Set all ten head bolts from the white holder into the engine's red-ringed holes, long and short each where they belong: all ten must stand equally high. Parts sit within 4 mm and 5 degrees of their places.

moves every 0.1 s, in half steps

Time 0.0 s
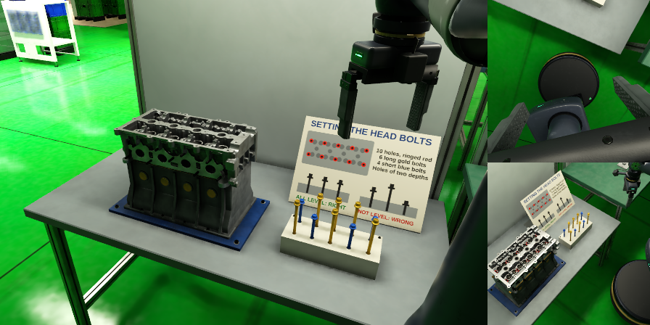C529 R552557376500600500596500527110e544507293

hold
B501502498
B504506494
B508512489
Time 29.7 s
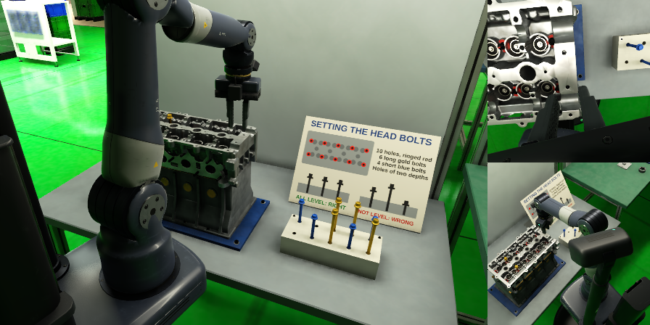C529 R500597473499600500598500480027e457510407

R603514464
R601522465
R599532465
R594540466
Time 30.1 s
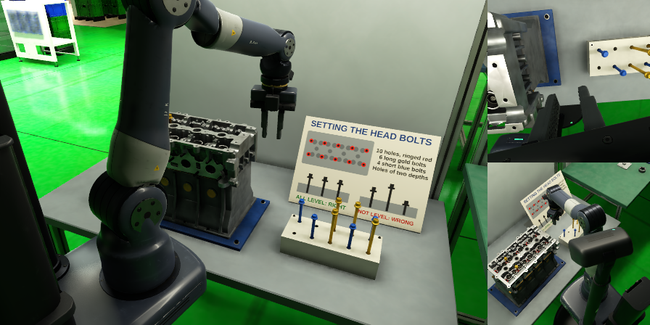C529 R522602465499600500598501480027e467512410

R592546467
R591548469
R591548469
R591548469
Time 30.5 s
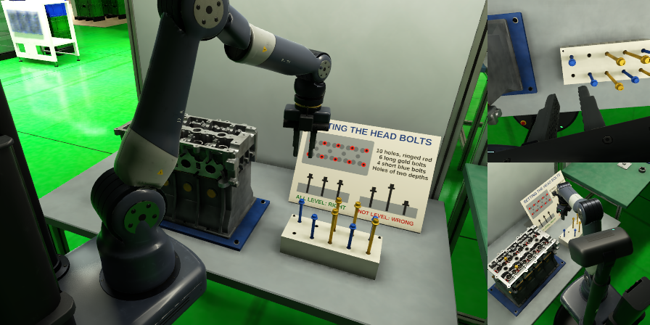C529 R542612458499600500598500480027e480517414

R591550469
R585552469
R574556473
R558554479
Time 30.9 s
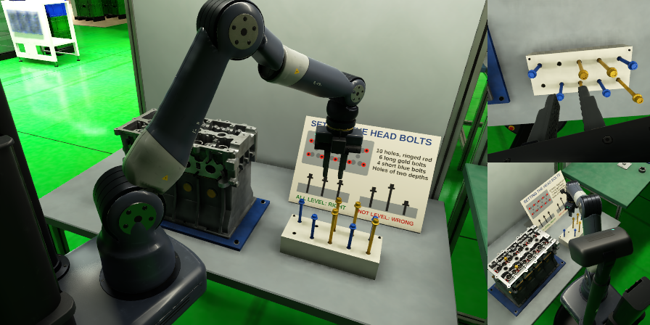C529 R561624451499600500598500480027e495526416

R532542488
R514528495
R502514499
hold
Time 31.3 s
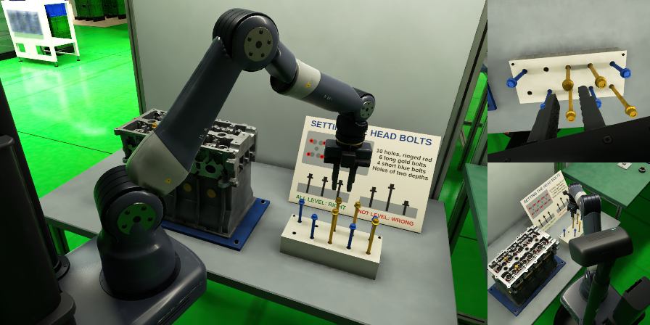C529 R566631450500600500598500480027e500530417

hold
hold
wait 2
R496498499
hold
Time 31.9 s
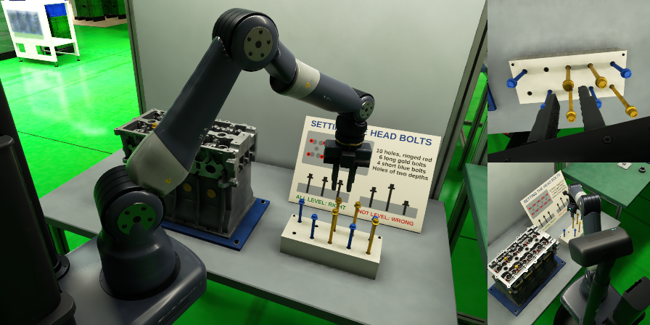C529 R565631450500600500598500480027e500530417

hold
hold
R498508499
R498516499
R500528500
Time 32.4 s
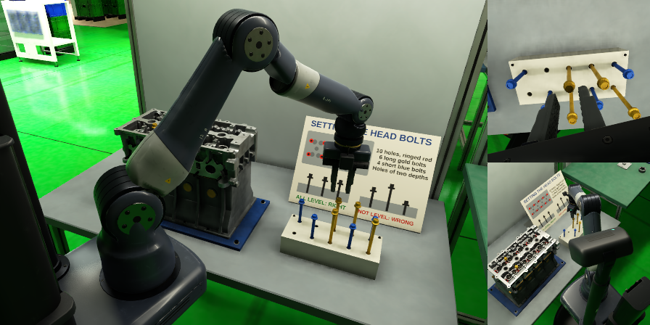C529 R565633450500600500598500480027e500531417

R501536498502500501494
R501532498
R498520499
R498510499
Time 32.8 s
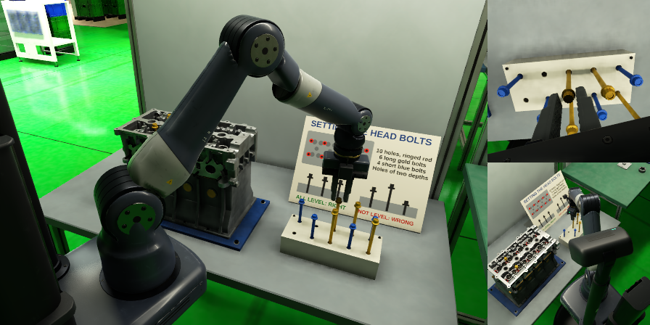C529 R565640450500600500598500480021e503533418

hold
hold
R498498499500500500479
hold
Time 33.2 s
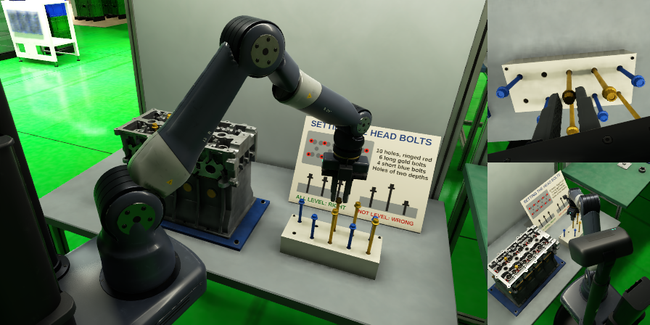C529 R565640450500600500598500480016e503533419

hold
hold
R501496498
R501486498
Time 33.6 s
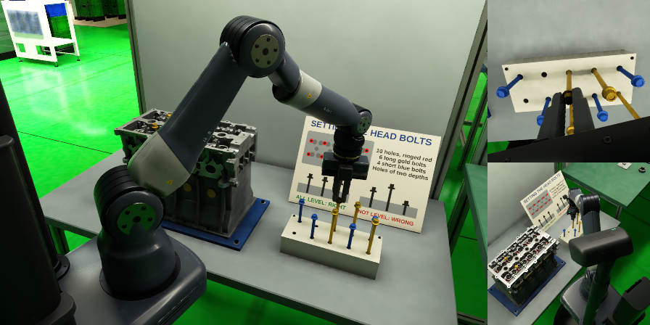C529 R565640450500600500598500480012e503533419

R498470499
R498444499
R498422499
R496402501
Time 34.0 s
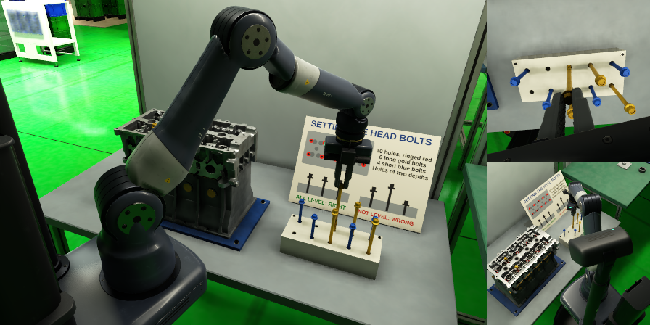C529 R565626450500600500598500480012e499529417

R489396503
R476392510
R464396517
R449406527
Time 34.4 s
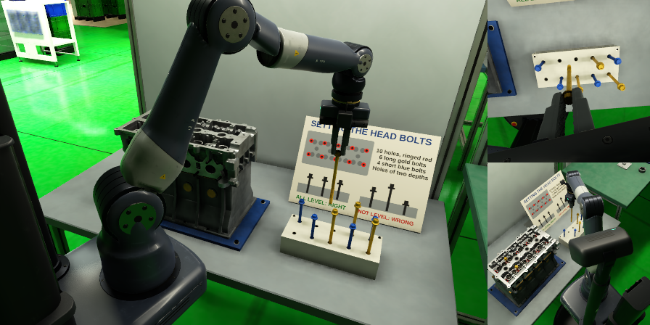C529 R559603453500600500598500480012e490522414

R437420533
R427426538
R423430539
R423434539
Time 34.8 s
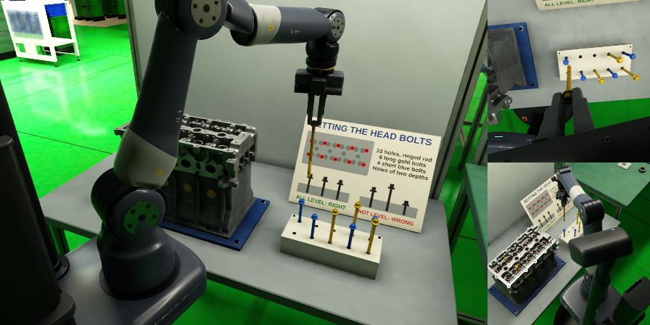C529 R544587462500600500598500480012e478516412

R424434541
R422432543
R422432541500500500500
R423434539
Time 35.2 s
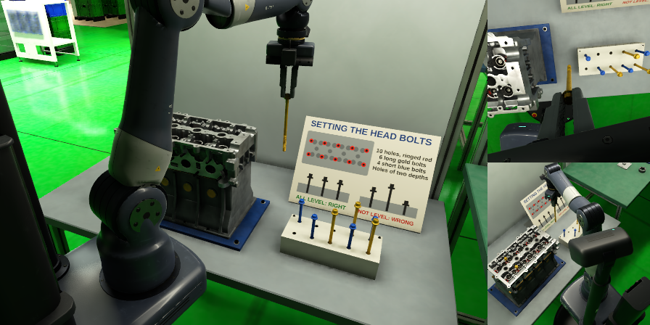C529 R526573472500600500598500480012e468513411

R422434543
R420444542
R413454545
R406468549
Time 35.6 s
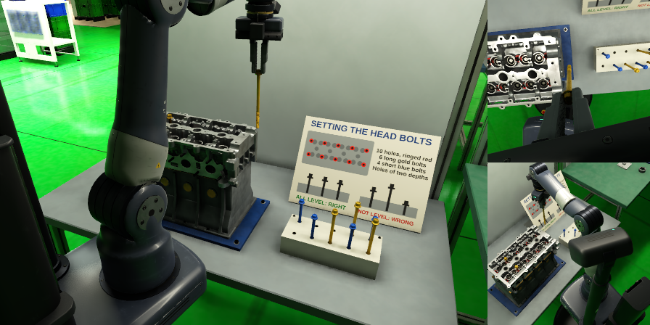C529 R508561482501600500598499480012e462512412

R406482549
R406492549
R403498550
R403500550
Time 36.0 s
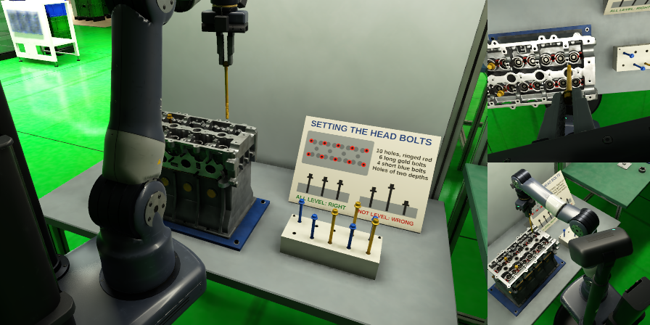C529 R487560494501600500598499480012e457512415

R406500549
R404504548
R408510547
R427534538
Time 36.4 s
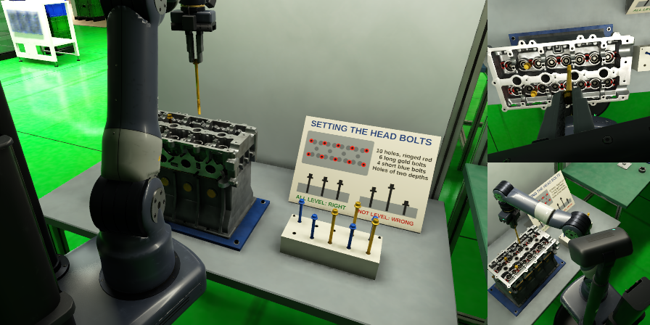C529 R466562505501600500598499480012e452513422

R457552521
R481548507
R496532501
R502516499
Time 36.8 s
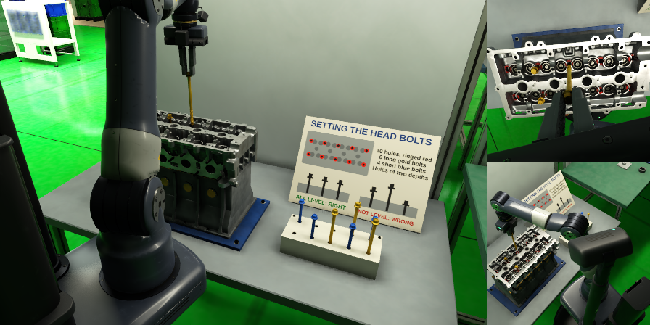C529 R462571507500600500598500480012e451514423

hold
hold
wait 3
R503498497
hold
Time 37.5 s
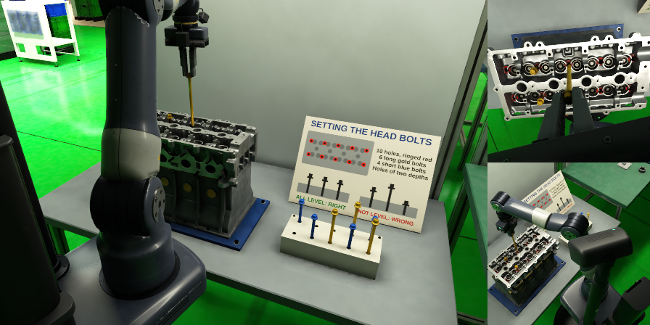C529 R462572507500600500598500480012e451514423

hold
hold
R501506498
R501514498501500502500
R501518496
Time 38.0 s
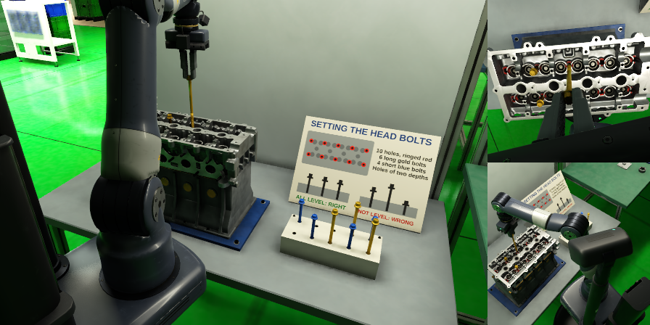C529 R462574507499600500598501480012e451514423

R503518497
R502522499
R501524498
R501524498
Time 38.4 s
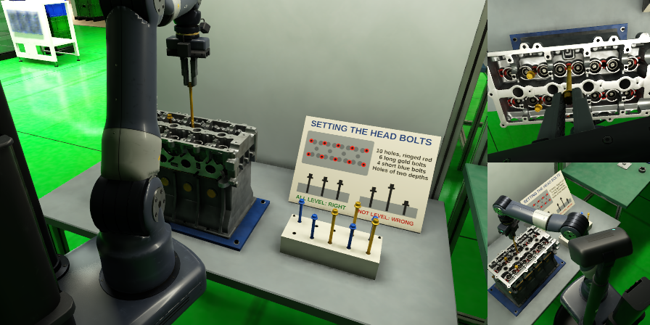C529 R463579507499600500598501480012e451514423

R501526496
R501524498
R501522498
R501522498
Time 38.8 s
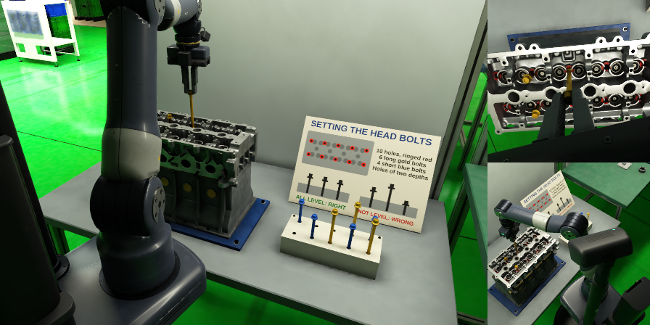C529 R463585507499600500598501480012e451514424

R501524496
R501530498
R501538498
R501542498
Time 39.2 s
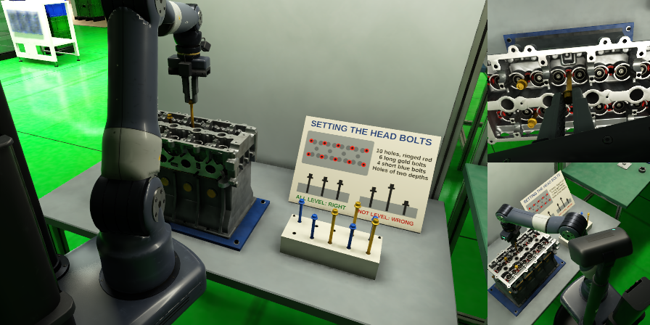C529 R463593507499600500598501480012e451515425

R501542498
R501532498
R501518498
R501508496
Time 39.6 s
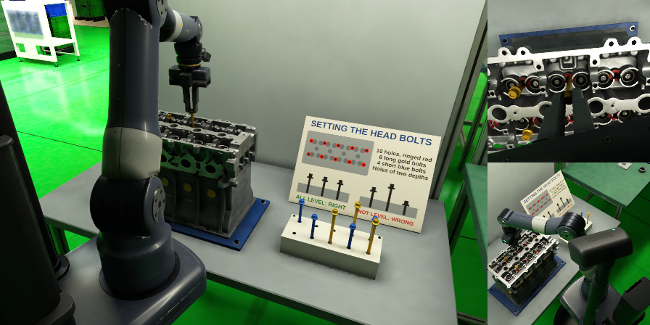C529 R463599507499600500598501480012e451515427

hold
hold
hold
R502518499
R502538499
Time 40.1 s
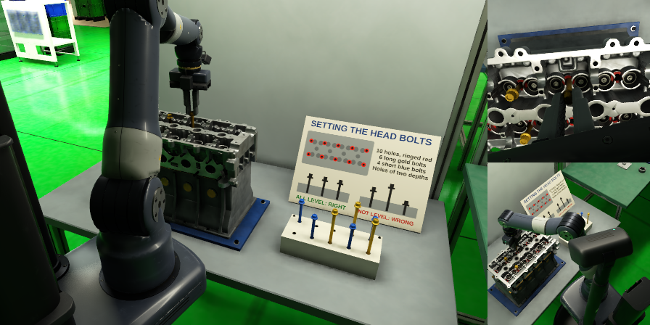C529 R463602507499600500598501480012e452516427

R501536498
R501520498500500500515
R501508498
hold
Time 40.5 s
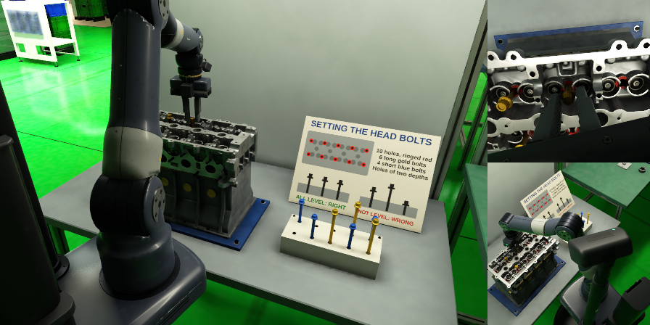C529 R463607507499600500598501480025e452517429

hold
hold
R501488498
R501474496
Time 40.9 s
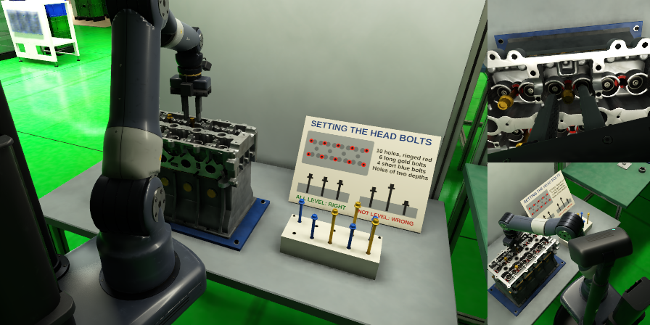C529 R463605507499600500598501480027e452516429

R511456491
R526444480
R552460462
R574482448
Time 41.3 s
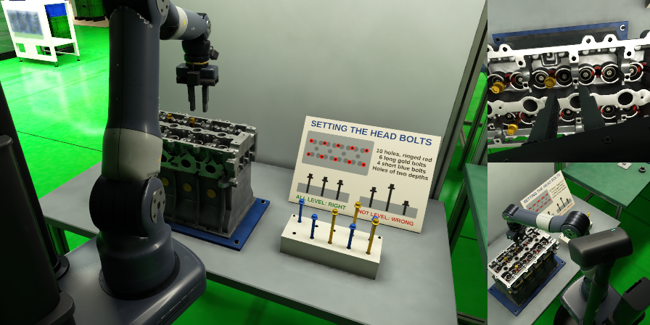C529 R471596501499600501598501480027e453514423

R585496438
R588500437
R585502438
R588504437499500498500
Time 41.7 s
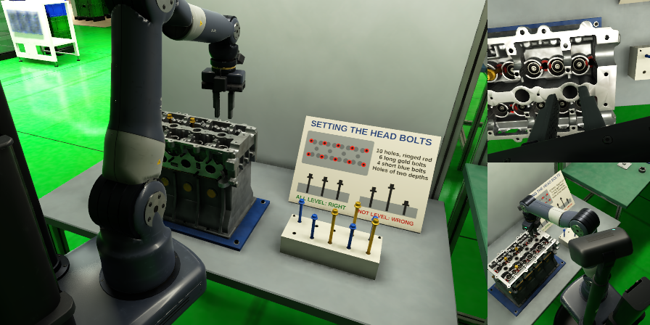C529 R490596488499600501598501480027e457512415

R585504438
R585504438
R585506438
R585510440
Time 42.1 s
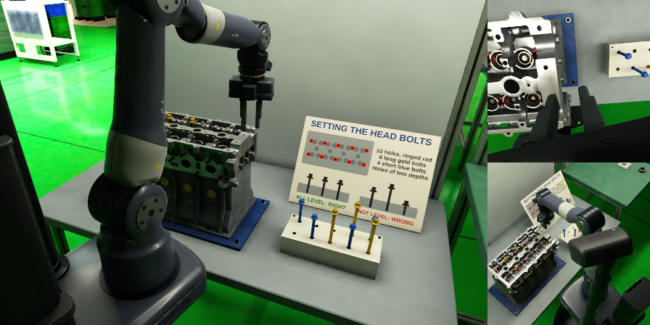C529 R508598474499600500598501480027e461511410

R585518440
R582528442
R580536443
R579540445
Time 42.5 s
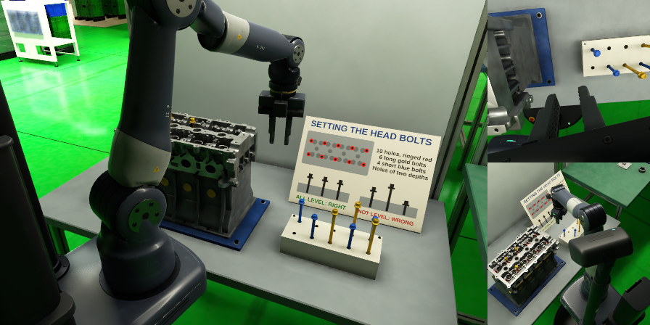C529 R526605461499600500598501480027e467512409

R577544446
R577546445
R575544446
R575546446
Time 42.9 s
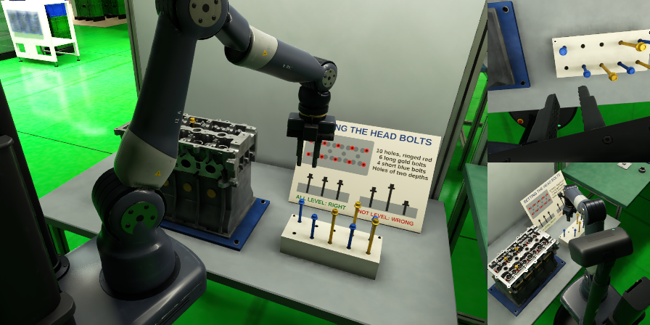C529 R543615449499600500598501480027e478516410

R575548446
R574550448
R562552457
R546550469
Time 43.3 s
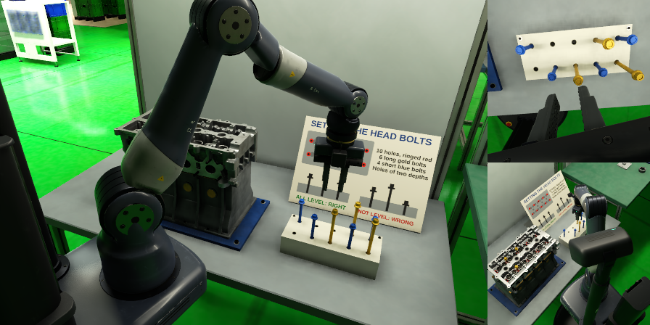C529 R558626438499600500598501480027e491522410

R526540480
R511528491
R501512498
hold
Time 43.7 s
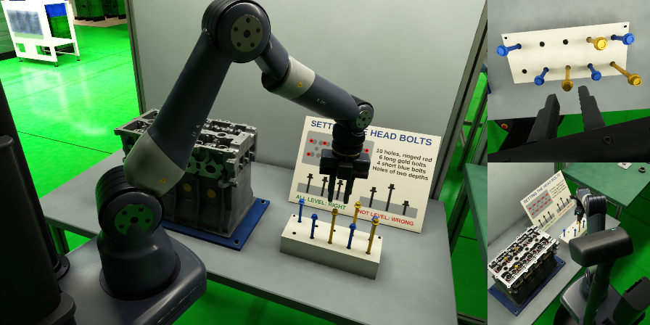C529 R560631437500600500598500480027e496525410

R498498499
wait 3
R498500501
R496500501
hold
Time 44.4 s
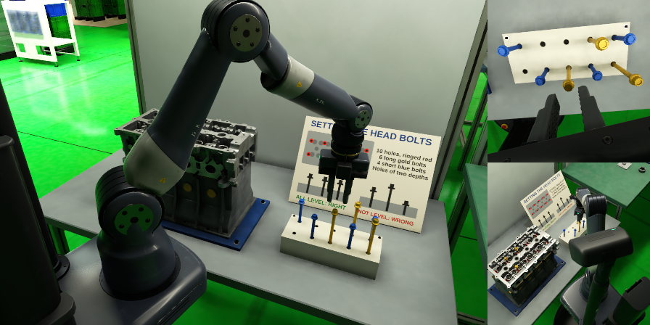C529 R560631437500600500598500480027e496525410

hold
hold
R500506500
R500516500
R498530499
